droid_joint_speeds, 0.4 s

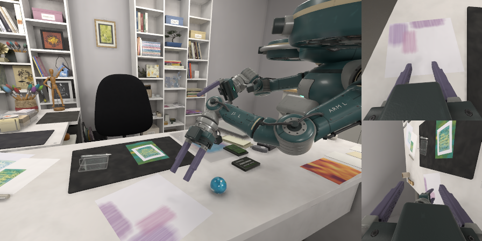R joints 72 21 -70 102 -140 54 -45, 463 83 226, 64 61 -46, -38 -27 -88, 80. L joints 50 23 -42 74 5 -101 83, 475 310 65, 30 57 -76, 88 -47 0, 45. Torso joints 469. Camera 332 750 348, 31 -91 -27, -94 -33 3

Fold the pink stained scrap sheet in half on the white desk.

[0.00, 0.00, 0.01, 0.00, 0.00, 0.01, 0.00, 0.00, 0.00, 0.00, 0.00, 0.01, 0.00, -0.01, 0.00, 0.44, -0.010]
